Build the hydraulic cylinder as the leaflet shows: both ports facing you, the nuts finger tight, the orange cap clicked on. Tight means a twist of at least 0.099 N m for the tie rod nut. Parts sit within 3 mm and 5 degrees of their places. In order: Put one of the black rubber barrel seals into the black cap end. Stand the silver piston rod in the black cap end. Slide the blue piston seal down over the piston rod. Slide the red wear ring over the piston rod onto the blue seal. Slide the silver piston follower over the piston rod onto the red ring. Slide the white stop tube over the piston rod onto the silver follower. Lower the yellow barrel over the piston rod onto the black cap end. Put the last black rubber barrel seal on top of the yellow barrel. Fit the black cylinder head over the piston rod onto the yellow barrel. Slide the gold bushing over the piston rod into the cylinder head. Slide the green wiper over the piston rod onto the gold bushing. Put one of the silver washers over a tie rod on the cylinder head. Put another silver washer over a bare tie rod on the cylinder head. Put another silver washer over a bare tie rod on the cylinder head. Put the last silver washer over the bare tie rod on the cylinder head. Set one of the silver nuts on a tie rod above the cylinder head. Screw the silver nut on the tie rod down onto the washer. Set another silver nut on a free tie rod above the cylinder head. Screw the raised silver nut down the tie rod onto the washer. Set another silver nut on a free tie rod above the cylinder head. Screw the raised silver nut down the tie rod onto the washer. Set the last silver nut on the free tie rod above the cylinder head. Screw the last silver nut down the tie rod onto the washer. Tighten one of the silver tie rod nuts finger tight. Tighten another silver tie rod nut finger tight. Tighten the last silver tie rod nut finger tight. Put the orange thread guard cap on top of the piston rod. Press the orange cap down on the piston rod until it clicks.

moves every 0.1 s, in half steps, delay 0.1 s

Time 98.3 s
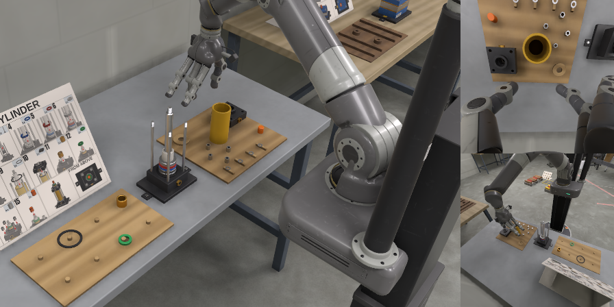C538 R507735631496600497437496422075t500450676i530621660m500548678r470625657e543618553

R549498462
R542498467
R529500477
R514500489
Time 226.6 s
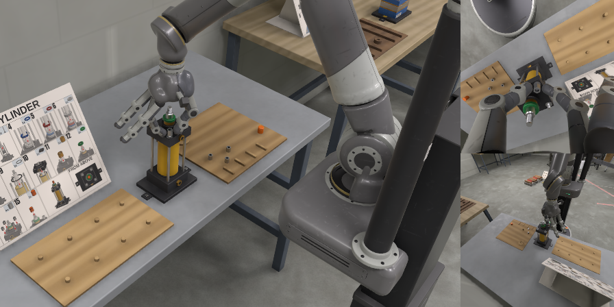C538 R485720554500600501410500456017t500479676i530623659m500519678r470624657e548588510

R500500500500488500500t500501500m500495500
R498500499500568500500t500504498i500501498m500495498r500499501
R497502500500600500500t500510496i500499501m500487494r500496504
R499500502500604500500t500515493i500495504m500480490r500493506
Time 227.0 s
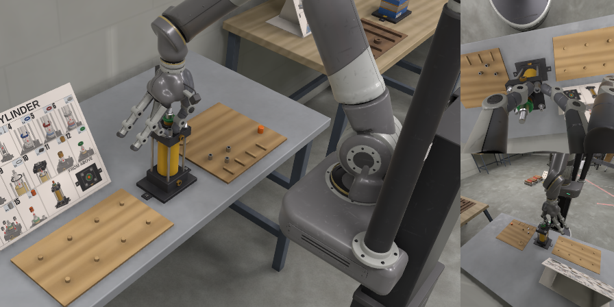C538 R485720554499600501416500446010t500482677i530622660m500516679r470624657e548588510

R500500500500606500500i500493505m500480491r500491507
R502498501500606500500t500511496i500495504m500485494
R502498501500604500500t500503499i500502499m500495498r500504497
R502498501500590500500t500498501i500504497m500501500e483506476
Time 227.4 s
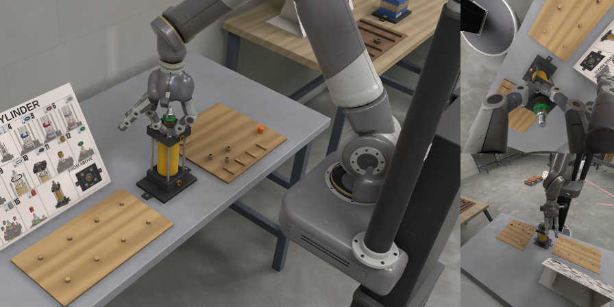C538 R485720554500600501403500524007t500483675i530615665m500514678r470612668e544589505

R502498501500514500500t500497500i500504497m500502500r500509493
R500500500500432500500t500496500m500503500r500506495
R500500500500400500500t500496500m500503500
R500500500500394500500
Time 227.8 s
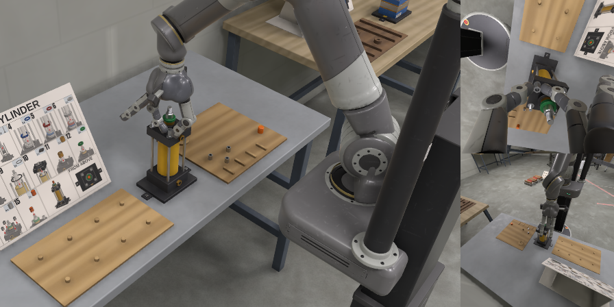C538 R485720554501600501407500536013t500481676i530619662m500517678r470620661e544589504

R500500497500394500500i500502499r500502499
R500500497500394500500t500505500i500505495m500496500r500503497
R500500500500396500500t500506500i500504496m500495500
R502500501500412500500t500506500m500495500
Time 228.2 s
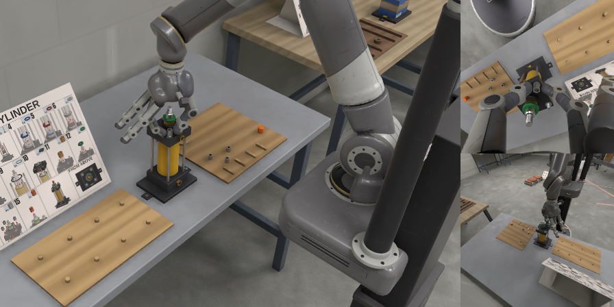C538 R485720554500600501410500456016t500479676i530621660m500518678r470622659e547588509

R500500500500486500500t500501499m500495500
R498500499500566500500t500504498m500495498e487502482
R497500500500600500500t500509496i500501499m500487494r500499500
R499500502500606500500t500515494i500497502m500480490r500496503
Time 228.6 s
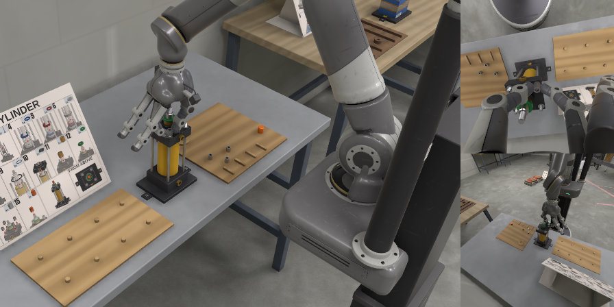C538 R485720554500600501416500445010t500481676i530620661m500515679r470621660e548588510

R500500503500606500500t500516494i500494505m500480491r500493505
R502498501500606500500t500511496m500485494r500497502
R502498501500606500500t500503499i500503497m500495498r500504497
R502500501500590500500t500498500i500506495m500501500r500509494
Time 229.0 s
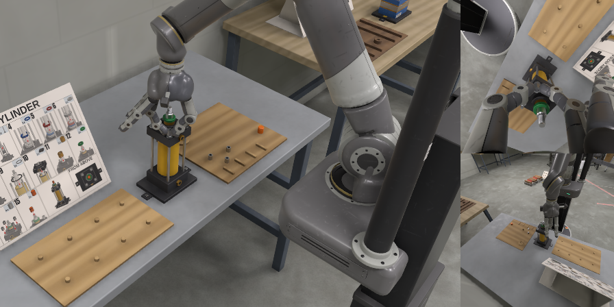C538 R485720554501600501403500524007t500483676i530613667m500514678r470610669e544589505

R500500500500512500500t500497500m500502500
R500500500500432500500t500496500m500503500e508498509
R500500500500400500500t500496500
R501500498500394500500i500504497
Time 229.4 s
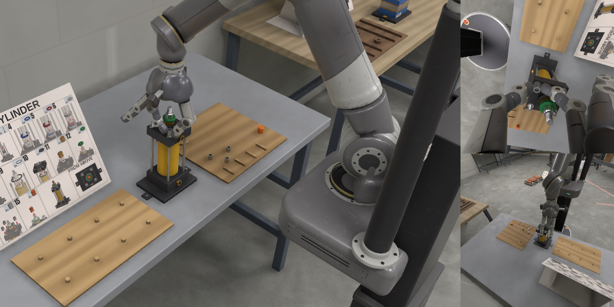C538 R484720554501600501407500536013t500480676i530615665m500517678r470617663e544589504

R501498498500394500500i500505496m500502500r500502499
R500498500500396500500t500505500i500509492m500496500r500507494
R500500500500396500500m500495500r500506495
R501500498500410500500t500505500m500495500
